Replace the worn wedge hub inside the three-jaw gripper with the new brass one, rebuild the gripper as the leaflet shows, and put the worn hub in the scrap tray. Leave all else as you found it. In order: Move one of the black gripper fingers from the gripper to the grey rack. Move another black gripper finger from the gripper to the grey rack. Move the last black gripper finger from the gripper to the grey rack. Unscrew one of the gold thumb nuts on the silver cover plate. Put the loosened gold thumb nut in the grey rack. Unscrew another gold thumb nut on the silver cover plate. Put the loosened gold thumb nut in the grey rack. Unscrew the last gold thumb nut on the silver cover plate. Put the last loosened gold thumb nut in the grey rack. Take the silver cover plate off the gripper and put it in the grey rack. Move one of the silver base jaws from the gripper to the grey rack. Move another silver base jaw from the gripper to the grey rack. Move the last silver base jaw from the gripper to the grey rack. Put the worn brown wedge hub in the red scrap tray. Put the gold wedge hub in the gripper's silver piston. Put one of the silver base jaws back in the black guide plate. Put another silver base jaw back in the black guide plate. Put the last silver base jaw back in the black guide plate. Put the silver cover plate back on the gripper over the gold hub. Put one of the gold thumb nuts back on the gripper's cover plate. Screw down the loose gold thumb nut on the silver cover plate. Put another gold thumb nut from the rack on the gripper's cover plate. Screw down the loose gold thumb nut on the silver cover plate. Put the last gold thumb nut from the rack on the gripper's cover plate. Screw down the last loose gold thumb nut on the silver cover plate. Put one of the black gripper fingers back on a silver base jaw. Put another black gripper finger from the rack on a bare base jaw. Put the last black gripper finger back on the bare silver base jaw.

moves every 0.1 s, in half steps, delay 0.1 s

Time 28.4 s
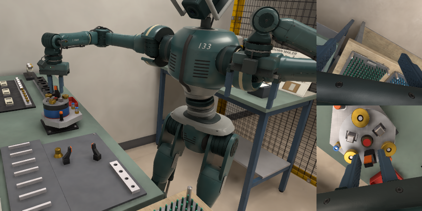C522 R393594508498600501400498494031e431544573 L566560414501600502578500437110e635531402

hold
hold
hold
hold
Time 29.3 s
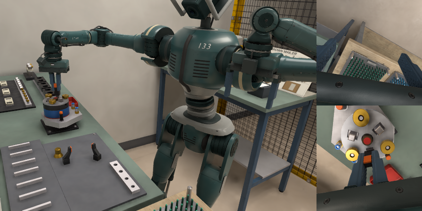C522 R394590508498600501400498494012e431544572 L566560414501600502578500437110e635531402

R522466476
R540488459e490490480 Le500500500
R554512443
R564530434
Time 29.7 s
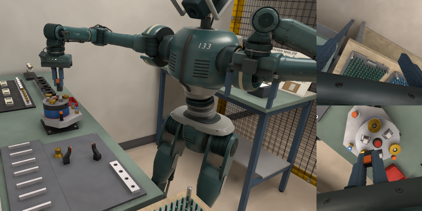C522 R400584501498600501400498494012e429542570 L566559414501600502578500437110e635531402

R569542431
R569540431
R567538432
R566538430
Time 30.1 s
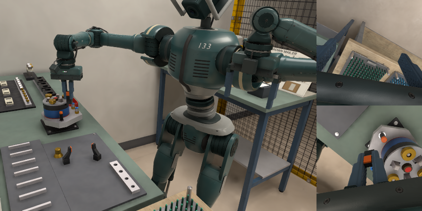C522 R415593486498600501400498494012e425543560 L566560414501600502578500437110e635531402

R566540430
R564542431e486508429
R566542430
R569542431
